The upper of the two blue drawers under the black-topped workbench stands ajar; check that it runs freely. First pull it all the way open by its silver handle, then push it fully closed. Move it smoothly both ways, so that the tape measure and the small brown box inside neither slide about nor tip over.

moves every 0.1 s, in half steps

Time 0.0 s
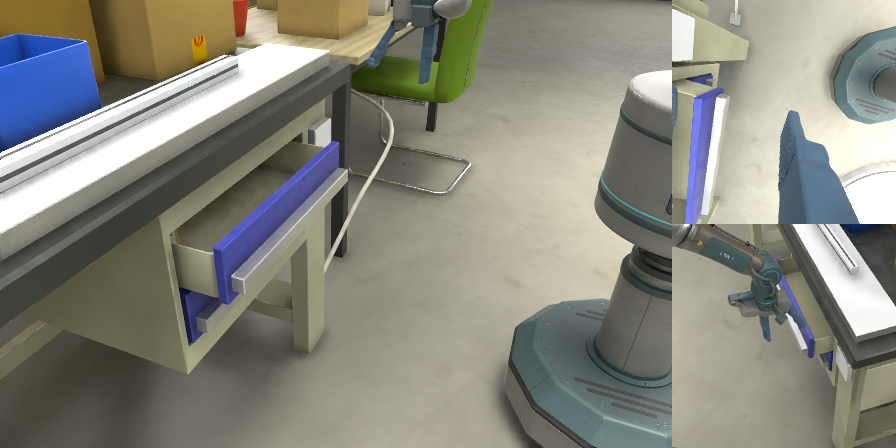C531 R544577516500600500593500462090e614451497

R502498499
R501500498
R500502494502500501500
R496512485509500502500
R492526469517500502493
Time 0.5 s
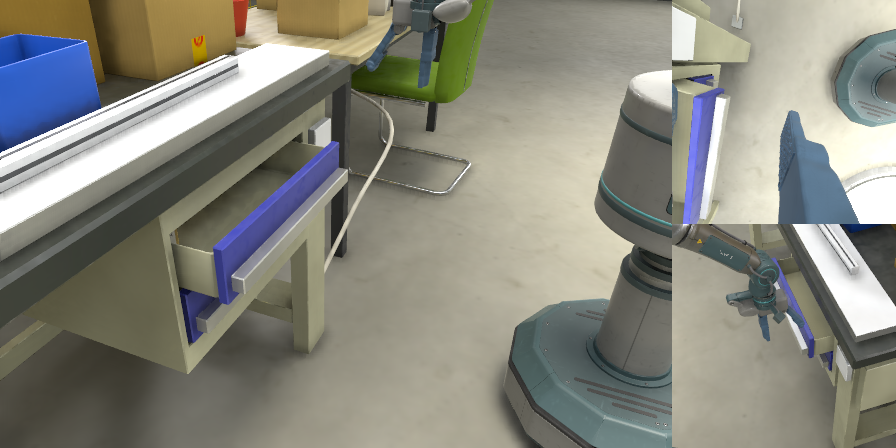C531 R543580513500600504592502462086e613451496

R488540455523498502500
R486546448528498505493
R485544450529498509500
R484538455527498509493
R486534460526498512500
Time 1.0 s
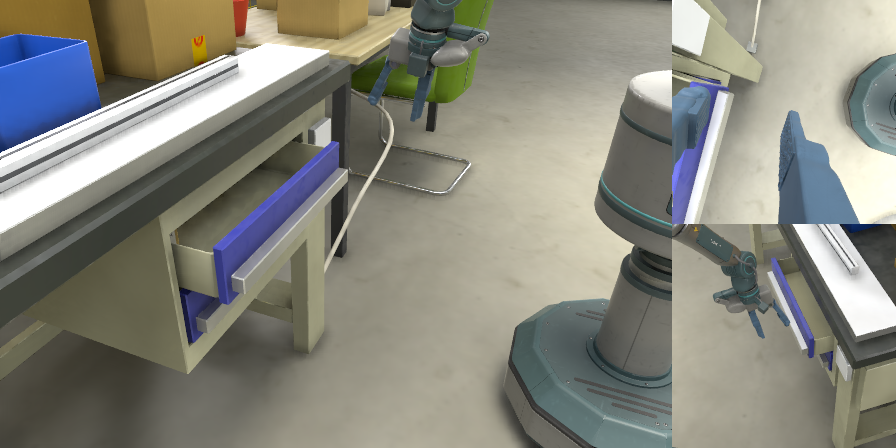C531 R539591501494596528593516466069e606457483

R487532464526498514493
R489530466524496514500
R487530466523496517493
R485528467523496519500
R485528467523496519500
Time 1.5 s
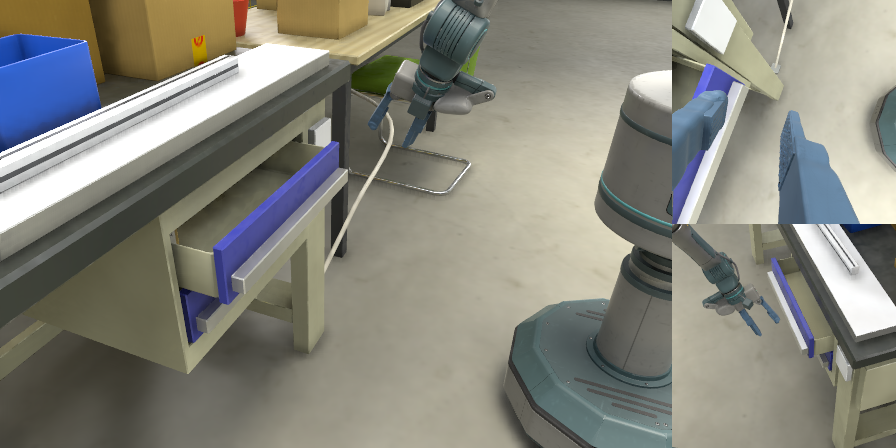C531 R535600492480585548590536474055e600464470

R483530465523494523500
R480532464523492525500
R480532462522492527500
R479530460520490530500
R477530460519488532500
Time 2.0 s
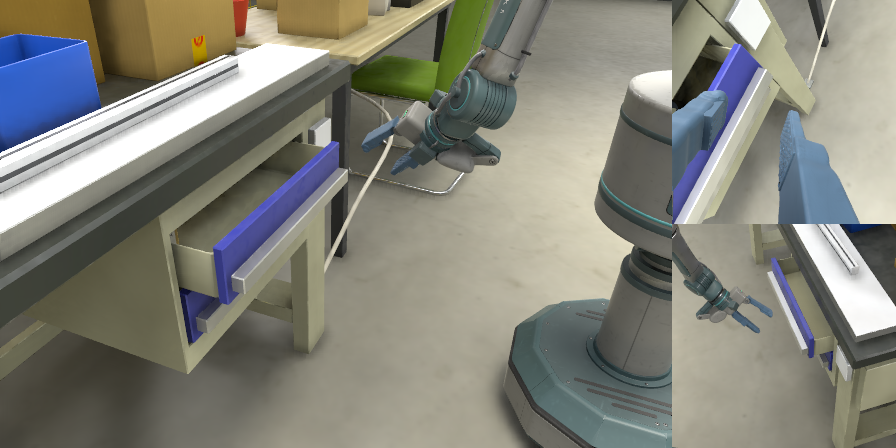C531 R529608481458567561580559490055e594476455

R477532458517488533500
R475532459513488534500
R475530461511486534500
R475530461509486535500
R475532461507486533500
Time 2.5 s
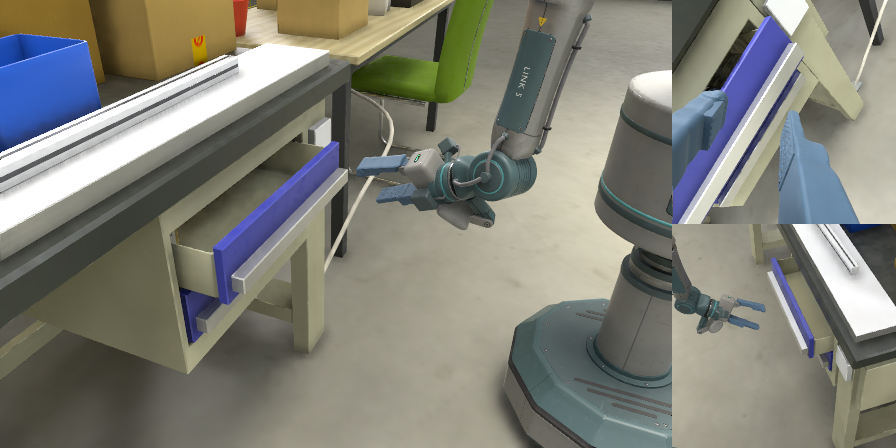C531 R522618471434544561559581505055e589495442

R472534462503484534500
R470532464501484535500
R466532465498484533500
R464532466494484534500
R459530471493484535500
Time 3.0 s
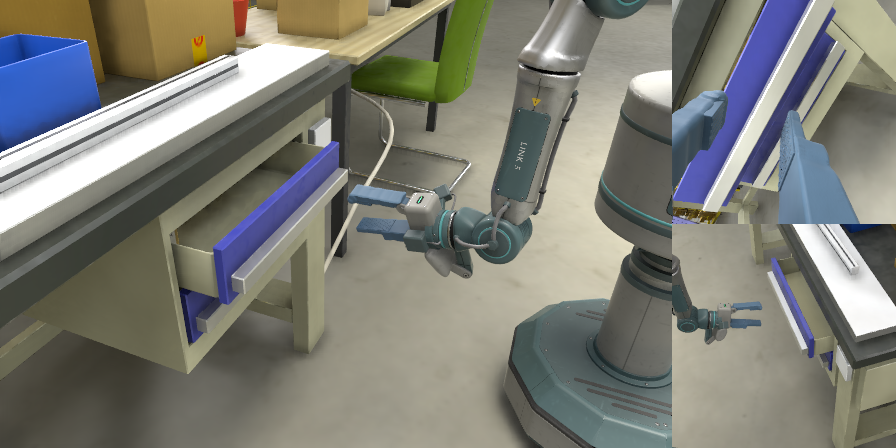C531 R513627461416522550531595510055e586517437

R457528478492484533500
R457522486489486530500
R462516495488488526500
R465510501490490523500
R470506506492492519500
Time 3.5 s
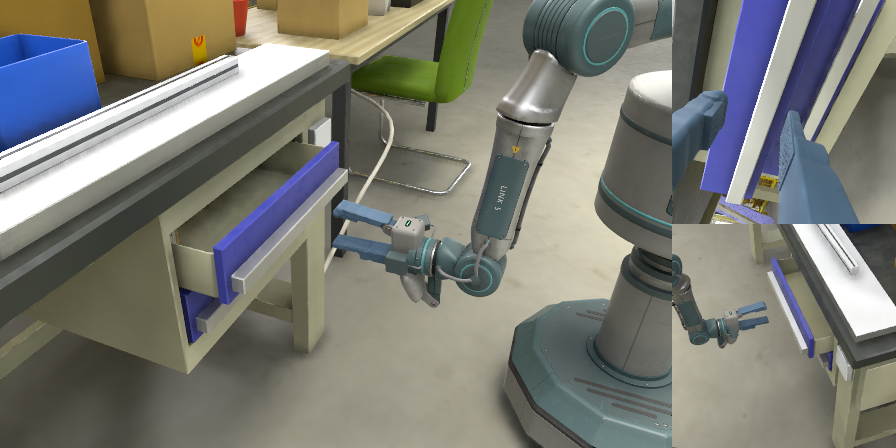C531 R503633458408505540506600503055e584536440

R477502508495494514500
R485498506496496509500
R491498504497498505500
R497498503499498502500
hold
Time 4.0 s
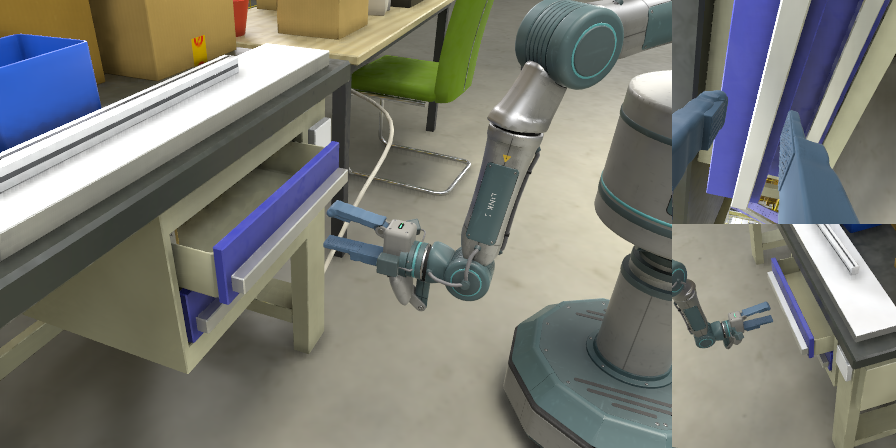C531 R500633459407500537500600500055e583541443

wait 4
R502494501
hold
R502494501
hold
hold
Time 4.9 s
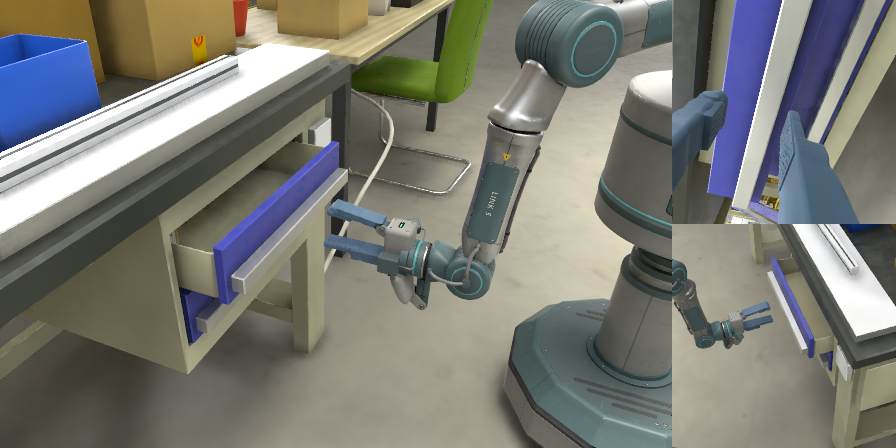C531 R500633459407500537500600500055e583541444

R493496504
R484496508
R465494515
R452492521
R446488524
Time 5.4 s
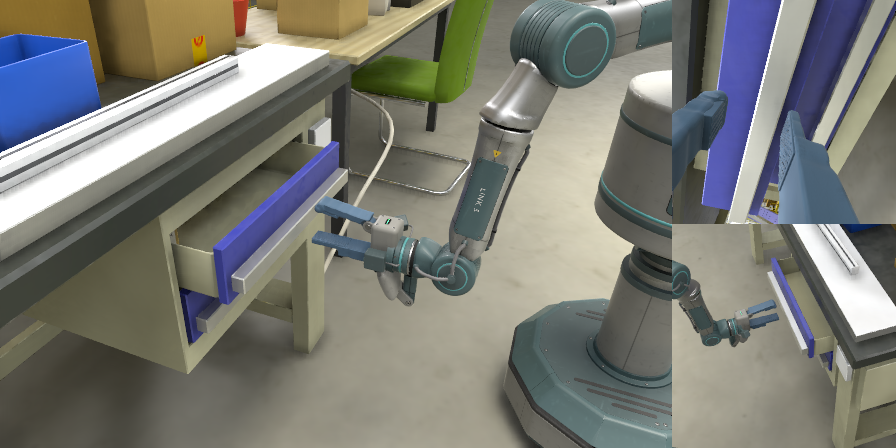C531 R493632462407500537500600500055e582542447

R454488520500500500460
R471490514500500500460
R486492508500500500460
R495494503498500501460
hold
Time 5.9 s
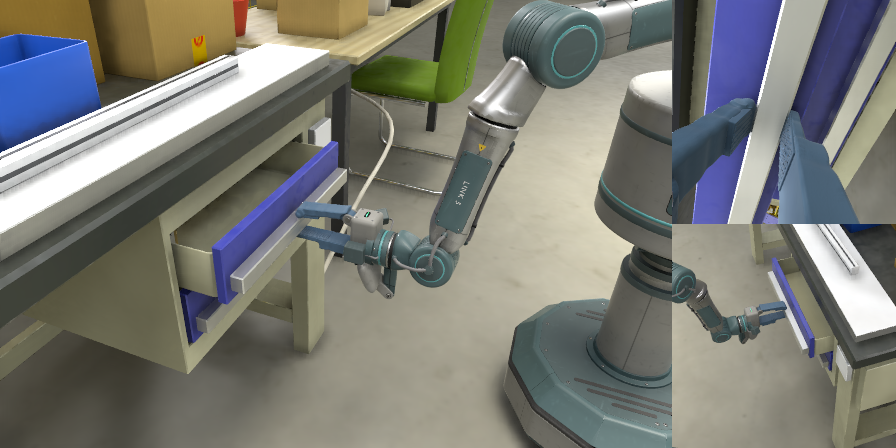C531 R485631465407500538500600500030e581543451

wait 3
R506494498
R515494494
R536494487
R556494477
R577496470
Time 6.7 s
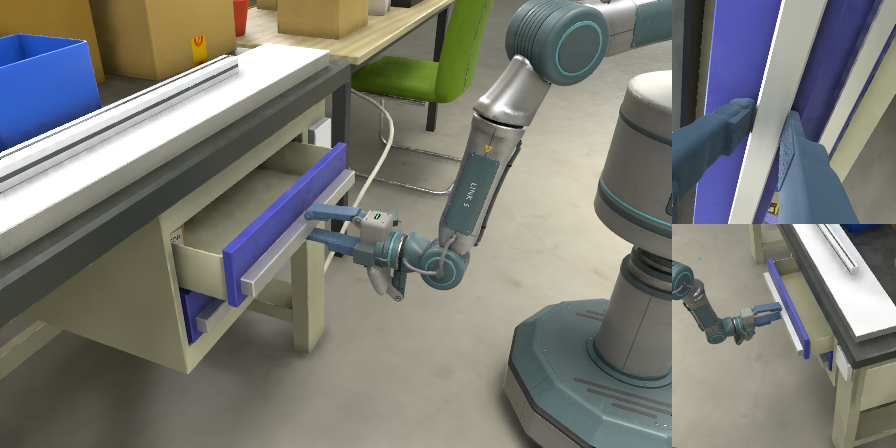C531 R491631462407500538500600500030e581541448

R590496464500500500500
R600496462
R602496461
R601494459
R601494459
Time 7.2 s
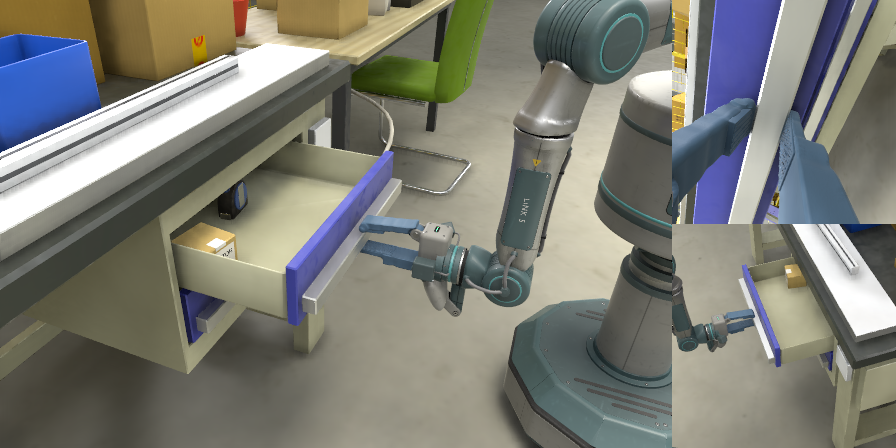C531 R516631452407500538500600500030e587537433

R601494459
R599494460
R596494463
R590492464
R579494469
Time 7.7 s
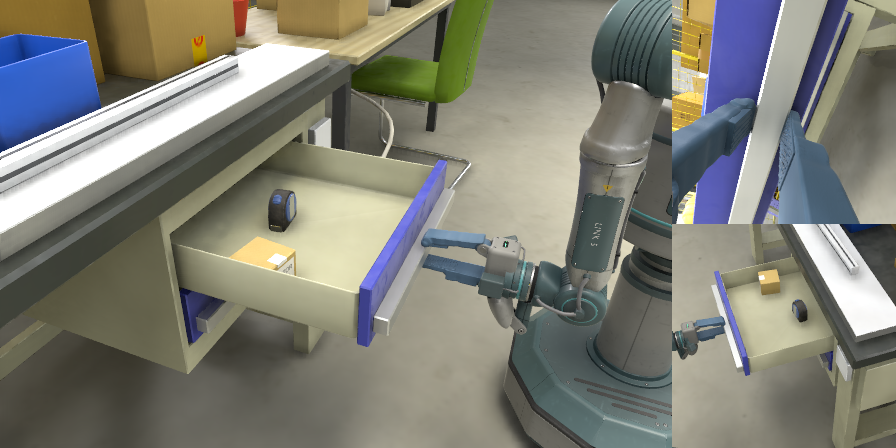C531 R541631442407500538500600500030e599536415

R566494475
R551494483
R542494485
R530494490
R521494494
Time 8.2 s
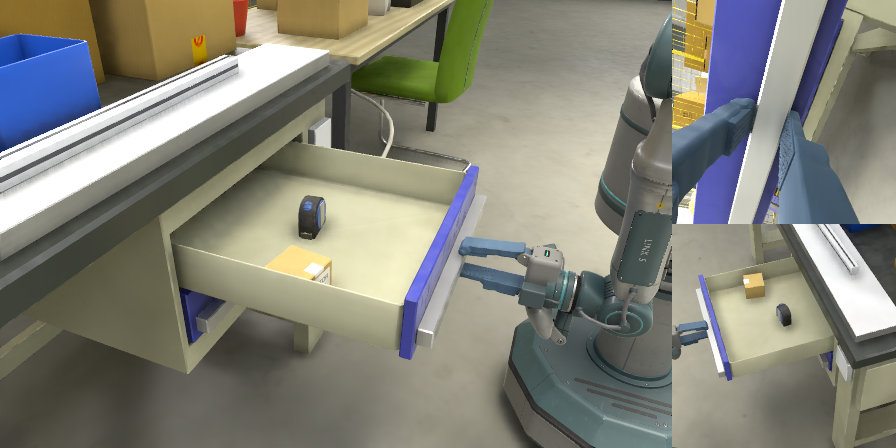C531 R554631437408500538500600500030e608537406

R514494496
R512494497
R510494499
R510494499
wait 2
R504494501
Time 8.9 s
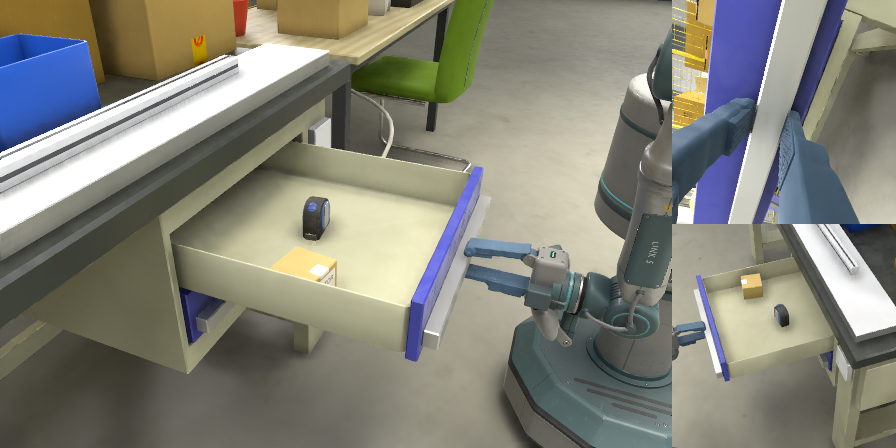C531 R555631436407500538500600500030e610537404

R495494505
R475494515
R450494523
R426494534
R413494539
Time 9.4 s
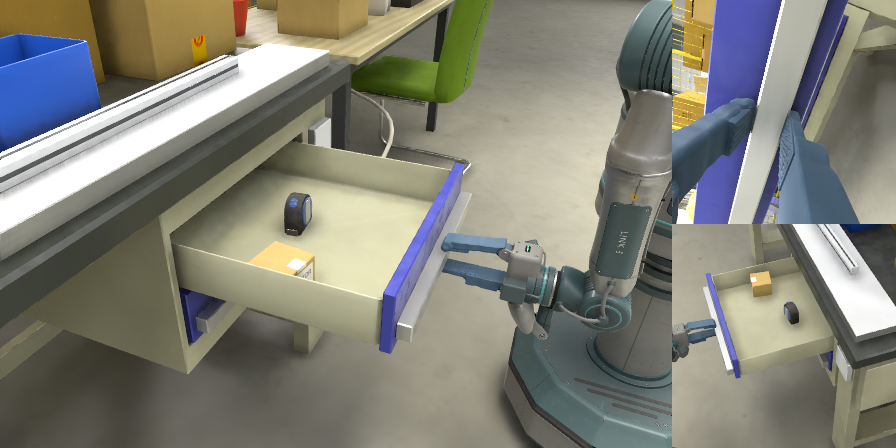C531 R544631441407500537500600500030e603536411

R405496541
R401496542
R401496542
R401494540
R401494540
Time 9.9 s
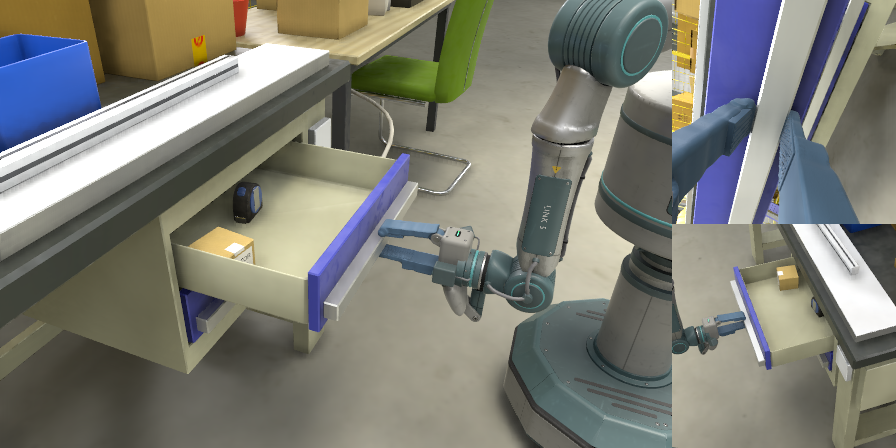C531 R519631451407500537500600500030e589537430

R399494543
R399494543
R401494542
R403494540
R405494539
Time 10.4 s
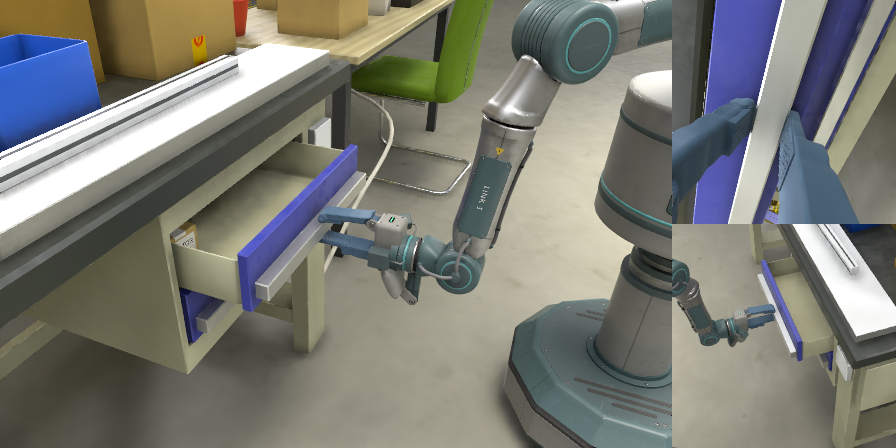C531 R493631462407500538500600500030e582540446

R407494539
R412494535
R423494530
R436494525
R451494519
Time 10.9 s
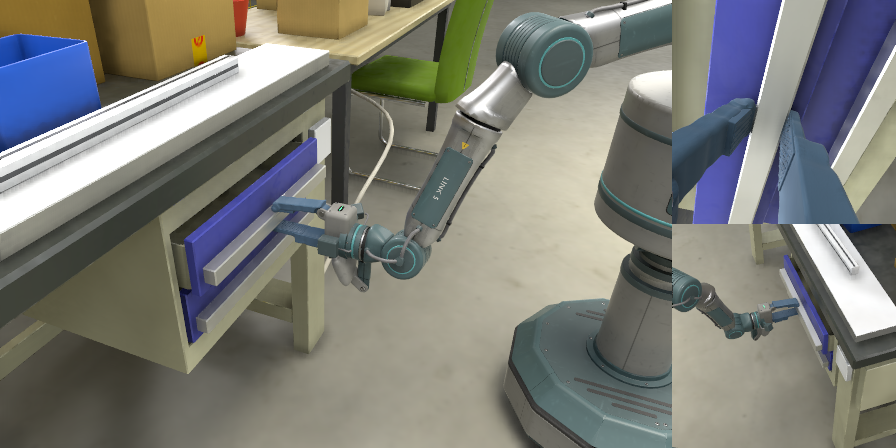C531 R473631470408500538500600500030e580548456

R461494516
R472494511
R481494507
R488494503
R490494503
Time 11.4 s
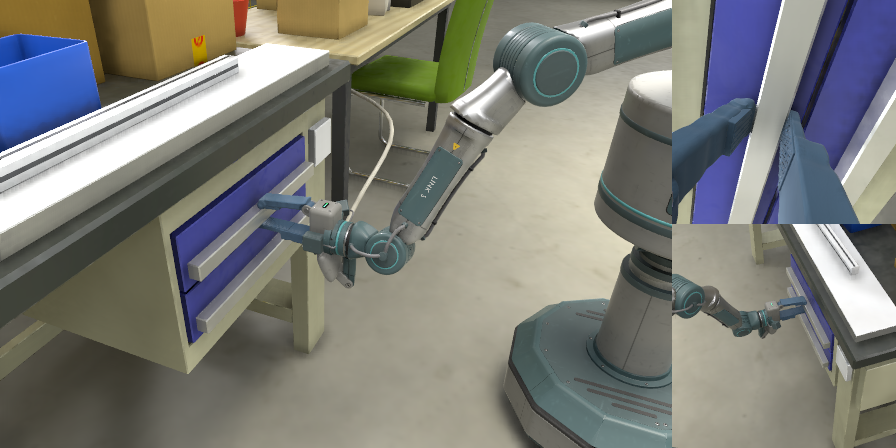C531 R468631472408500538500600500030e580553459

R492494502
R490494503
hold
R490494503500498500500
hold
hold
R490494503500498500525
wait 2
